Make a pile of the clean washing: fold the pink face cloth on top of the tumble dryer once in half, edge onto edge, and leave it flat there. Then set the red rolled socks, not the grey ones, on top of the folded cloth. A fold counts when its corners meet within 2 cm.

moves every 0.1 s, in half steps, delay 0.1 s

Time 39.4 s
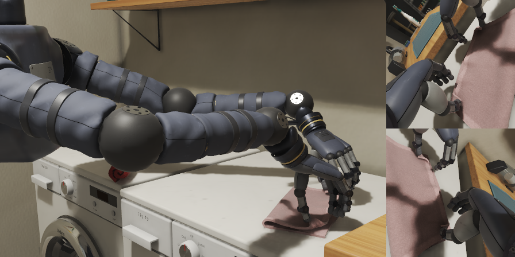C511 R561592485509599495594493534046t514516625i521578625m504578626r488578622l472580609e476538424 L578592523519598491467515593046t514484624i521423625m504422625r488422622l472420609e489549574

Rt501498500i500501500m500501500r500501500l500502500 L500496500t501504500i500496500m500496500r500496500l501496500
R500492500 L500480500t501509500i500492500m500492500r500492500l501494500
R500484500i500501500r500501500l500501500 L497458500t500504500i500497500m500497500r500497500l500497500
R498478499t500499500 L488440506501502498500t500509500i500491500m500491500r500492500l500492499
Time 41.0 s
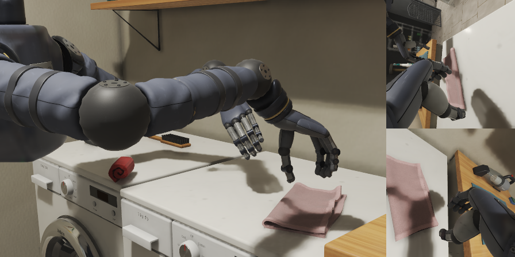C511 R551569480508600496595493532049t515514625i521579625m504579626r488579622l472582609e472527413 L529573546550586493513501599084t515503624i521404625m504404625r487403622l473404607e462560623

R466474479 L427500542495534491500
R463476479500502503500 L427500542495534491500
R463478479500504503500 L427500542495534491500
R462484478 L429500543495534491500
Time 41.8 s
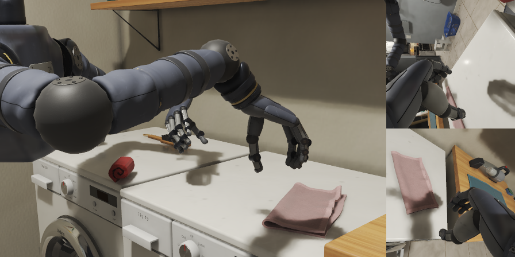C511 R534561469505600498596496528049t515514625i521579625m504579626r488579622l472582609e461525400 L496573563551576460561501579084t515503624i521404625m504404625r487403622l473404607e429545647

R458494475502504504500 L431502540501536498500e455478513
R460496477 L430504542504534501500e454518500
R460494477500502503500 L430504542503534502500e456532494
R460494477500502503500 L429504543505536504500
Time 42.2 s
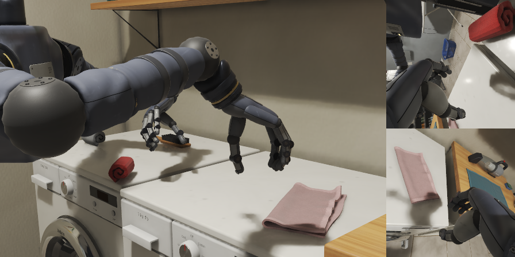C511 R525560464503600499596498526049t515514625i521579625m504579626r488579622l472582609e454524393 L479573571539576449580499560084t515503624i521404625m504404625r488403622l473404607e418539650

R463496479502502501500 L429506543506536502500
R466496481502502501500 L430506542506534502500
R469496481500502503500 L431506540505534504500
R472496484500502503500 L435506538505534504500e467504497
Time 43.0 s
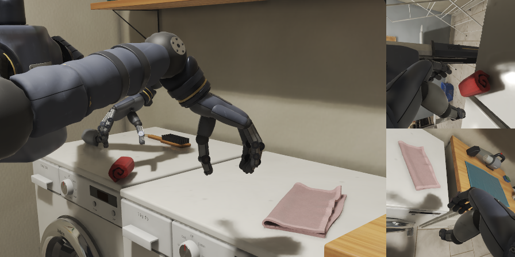C511 R512558456501600500597499523049t515514625i521579625m504579626r488579622l472582609e441523385 L449575586509580441599499515084t515503624i521404625m504404625r488403622l473404607e401546647

R497500498
hold
hold
R518506526502500501500t500497500i500503500m500503500r500503500l500503500
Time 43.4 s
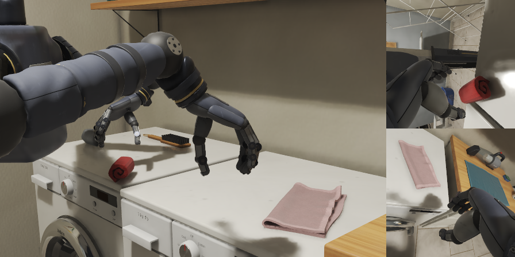C511 R511558455501600500597499523049t515514625i521579625m504579626r488579622l472582609e440522384 L447576587507581441599500512084t515503624i521404625m504404625r488403622l473404607e399545647

R535514553t500496500i500504500m500504500r500504500l500504500
R550522569t500494500i500506500m500506500r500506500l501503500
R557524580502500501500t500497500i500503500m500503500r500503500l500502500
R558522582502502501500t500495500i500505500m500506500r500505500l500503500
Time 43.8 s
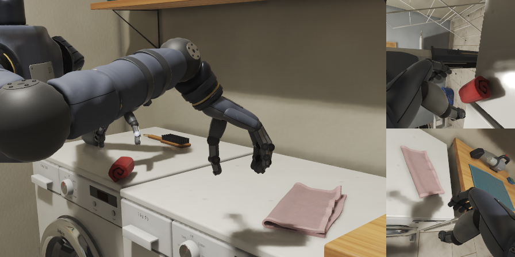C511 R519562467500600501597500523059t515510625i521584625m504584626r488584622l473586609e451525391 L447576587507581441599500512084t515503624i521404625m504404625r488403622l473404607e399545647

R556522581m500504500l500504500
R556522581t500494500i500506500m500506500r500506500l500504499
R558524582503500500500l500504499
R558524582t500494500i500506500m500506500r500506500l500506498
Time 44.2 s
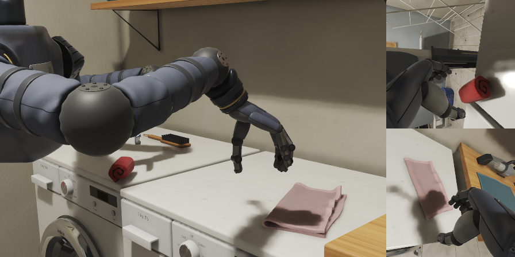C511 R531567486499600502597501522070t515505625i521589625m504590626r487590622l473589609e467528407 L447576587507581441599500512084t515503624i521404625m504404625r488403622l473404607e399545647

R558524582503502500500
R558522582t500494500i500506500m500506500r500506500l500507497
R556522581t500495500
R557522580503500500500t500494500i500506500m500506500r500506500l500504498
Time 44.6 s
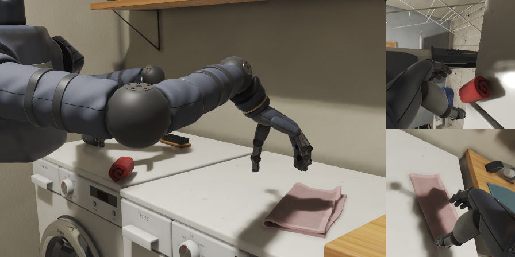C511 R544572505498600503598501522083t515498625i521596625m504596626r487596622l472597606e478530426 L447576587507581441599500512084t515503624i521404625m504404625r488403622l473404607e399545647

R559524581t500495500r500505500l500503498
R558532572t500495499i500505500m500505500r500505500l500504498
R555540563501502498500t500496499i500504500m500505500r500505500l499504498
R551556542t500496499i500504499m500505500r500505500l500504498
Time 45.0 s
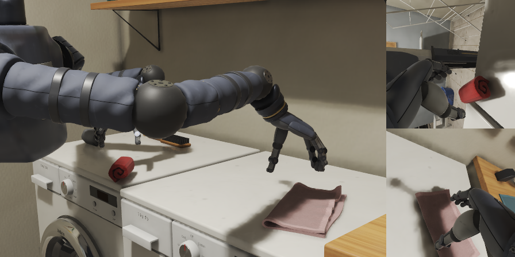C511 R556579522497600504598502521096t515491624i521603625m504602626r487603622l472602604e484531447 L447576587507581441599500512084t515503624i521404625m504404625r488403622l473404607e399545647

R546566523l500502499e500512566
R537558508e496510548
R528540504e495514539
R520530503e494512534
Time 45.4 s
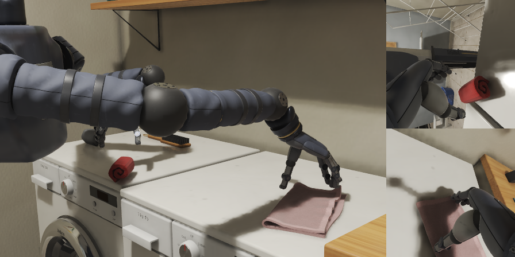C511 R566592528497600505598502521096t515488623i521605624m504606626r487607622l472604602e484535466 L447576587507581441599500512084t515503624i521404625m504404625r488403622l473404607e399545647

R518522503501500498500
R513518503
R509512502
hold
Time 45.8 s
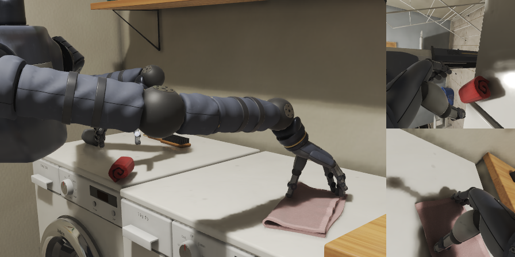C511 R568596529498600505598501521096t515488623i521605624m504606626r487607622l472604602e483536471 L447576587507581441599500512084t515503624i521404625m504404625r488403622l473404607e399545647

Rm501501499
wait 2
R500502500m500501500
hold
Rm500501500
R500500500
R500484500i499501500
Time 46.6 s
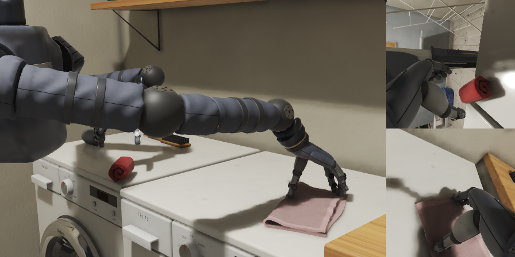C511 R569596529498600505598501521096t515488623i521605624m504606625r487607622l472604602e483536472 L447576587507581441599500512084t515503624i521404625m504404625r488403622l473404607e399545647

R500466500
R492452497
R485446493
R479450491i501500500
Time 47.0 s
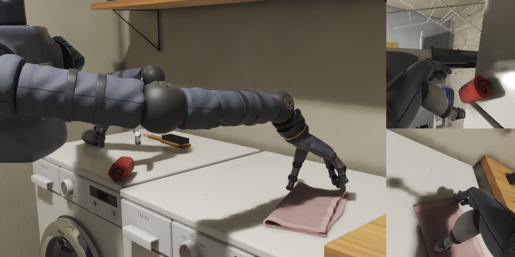C511 R568590529498600505598501521096t515488623i521606624m504607625r487607622l472604602e484533468 L447576587507581441599500512084t515503624i521404625m504404625r488403622l473404607e399545647

R479462491
R486478495
hold
hold
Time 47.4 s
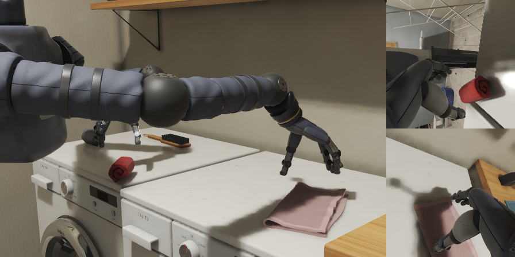C511 R564581527498600505598501521096t515488623i521606624m504607625r487607622l472604602e485530461 L447575587507581441599500512084t515503624i521404625m504404625r488403622l473404607e399545647

hold
R516518505501500498500
R531536509504500498500
R531548512504500498500
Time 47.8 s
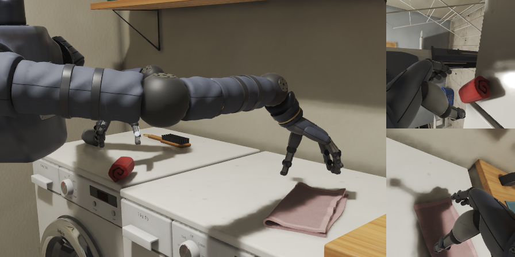C511 R566583527499600506598500521096t515488623i521606624m504607625r487607622l472604602e485530463 L447575587507581441599500512084t515503624i521404625m504404625r488403622l473404607e399545647

R525550510
R518542506
R510530503
R504520501
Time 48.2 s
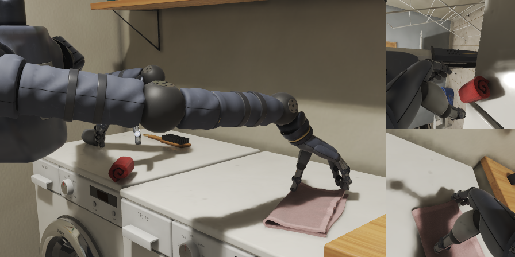C511 R571593530499600507598500521096t515488623i521606624m504607625r487607622l472604602e483535475 L447576587507581441599500512084t515503624i521404625m504404625r488403622l473404607e399545647

R503514500 L500500500
hold
R500502500
Rm500500501
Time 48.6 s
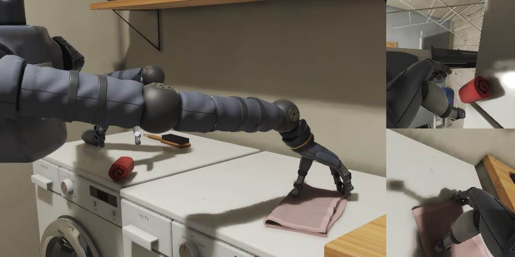C511 R572596530499600507598499521096t515488623i521606624m504607625r487607622l472604602e481536478 L447576587507581441599500512084t515503624i521404625m504404625r488403622l473404607e399545647

hold
hold
Rt501500500
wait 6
Rm500500499
R500498500
R500482500
R498460499
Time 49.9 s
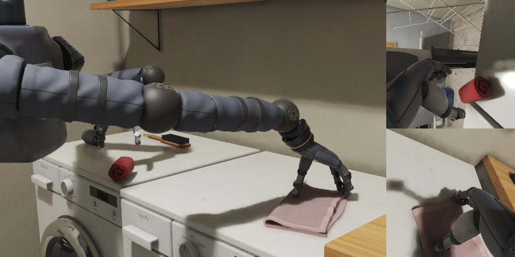C511 R572596530499600507598499521096t515488623i521606624m504606625r487607622l472604602e481536478 L447576587507581441599500512084t515503624i521404625m504404625r488403622l473404607e399545647

R486446495
R472442491
R467448487
R470460490
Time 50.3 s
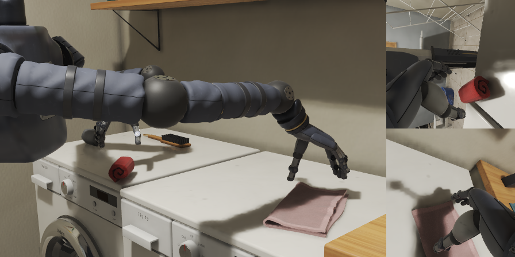C511 R568584529500600507598499521096t516488623i521606624m504606625r487607622l472604602e484531468 L447576587507581441599500512084t515503624i521404625m504404625r488403622l473404607e399545647

R482480494
R494494498
hold
hold
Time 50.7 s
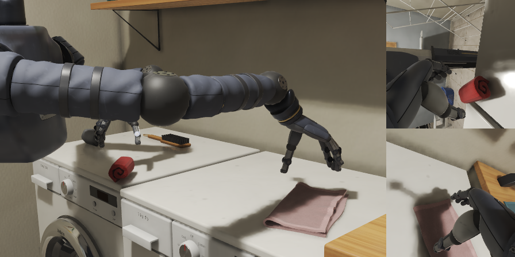C511 R565580527500600507598499521096t516488623i521606624m504606625r487607622l472604602e485529460 L447576587507581441599500512084t515503624i521404625m504404625r488403622l473404607e399545647

hold
hold
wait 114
R482484478 L506520499502504501500
R463468453 L514540498502508501500
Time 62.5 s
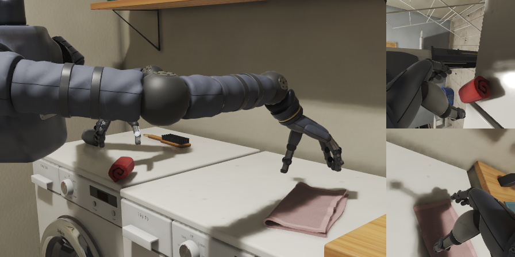C511 R565580527499600507598499521096t516488623i521606624m504606625r487607622l472604602e485529460 L447576587507581441599500512084t515503624i521404625m504404625r488403622l473404607e399545647

R453460433e491492404 L511550493500508500500
R446456426e483492401 L506554489
R440454423e477484402 L503550490
R439458425e471478404 L501540493t500498500i500501500m500501500r500503500l500501500
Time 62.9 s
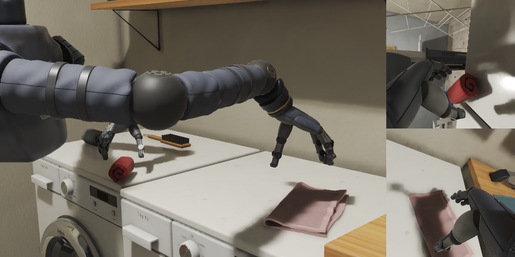C511 R556572514500600507598499521096t516488623i521606624m504606625r487607622l472604602e483527440 L449586586504581441600500507084t515503624i521404625m504404625r488403622l473404607e404542649

R439468422497500500500e466480410 L499532494t500493501i500503500m500502500
R436478420496500502500e457490411 L499524494t500495500i500504500m500504500l499502501
R435484417496502502500 L499512494t500496500i500502500m500501500r500504500l499500500
R435486417496502502500 L500504497t500492500i500504500m500503500r500506500l499502501
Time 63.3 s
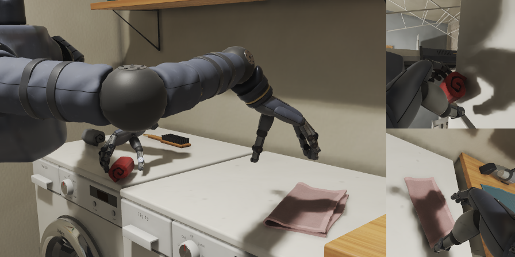C511 R541564495500600506598499520096t516488623i521606624m504606625r487607622l472604602e474523415 L449594585504581441600500507075t515498624i521407625m504407625r488406622l473408608e406541649

R435486417 Lt500497500i500505500m500505500
R435484417496500502500 Lt500495500i500505500r500505500l500505501
R435484417496502502500 Li500505500m500505500r500504500
R437486418496502502500 Lt500496500i500505500m500505500r500505500l500504500
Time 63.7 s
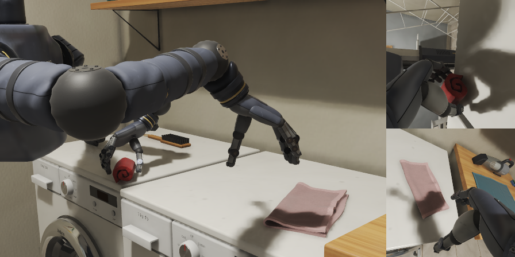C511 R529562478500600504598499519096t516488623i521606624m504606625r487607622l472604602e464521402 L449595584504581441600500507066t515493624i521412625m504411625r488412622l472411609e406541649

R440488423496502502500 Lt500496500i500505500m500505500r500505500l500503500
R444488432 Lt500496500i500505500m500505500r500505500l500504500
R454490442497500500500 Lt500496500i500505500m500505500r500505500l500504500
R464492455497500500500 Lt500496500m500505500r500503500
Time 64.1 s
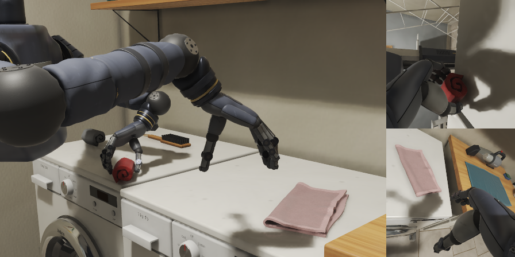C511 R516559461500600501598500518096t516488623i521606624m504606625r487607622l472604602e448520388 L449594584504581441600500507056t515488624i521418625m504417625r488418622l472417609e406541649

R481496475 Lm500501500r500504500l500504500
Lt500490499i500505500m500502500r500504500l500504500
Lt501483497i500509499m500504499r500504500
Lt501482497i500510499m500506499r500504500l500503500
